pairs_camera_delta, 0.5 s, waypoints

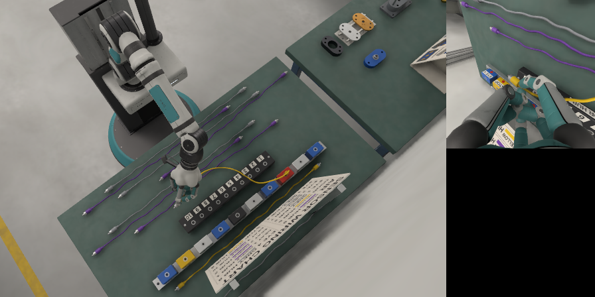R -150 176 1218, -23 80 55, 97 13 22, 20, tips 0 21 112, 9 -3 145, -16 -16 86, -4 8 144, -23 -8 146. Base. Camera 1311, -1 -34 -94

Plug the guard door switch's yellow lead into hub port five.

position x=+55 y=-57 z=-39 rotation rx=+7.1 ry=+31.3 rz=-0.8 grip=-1 thumb thumb_x=+0 thumb_y=+7 thumb_z=-12 index index_x=-7 index_y=+5 index_z=-5 middle middle_x=+3 middle_y=-1 middle_z=+8 ring ring_x=+5 ring_y=-5 ring_z=-4 little little_x=+0 little_y=+0 little_z=+0 | base forward=+0 left=+0 turn_left=+0.0
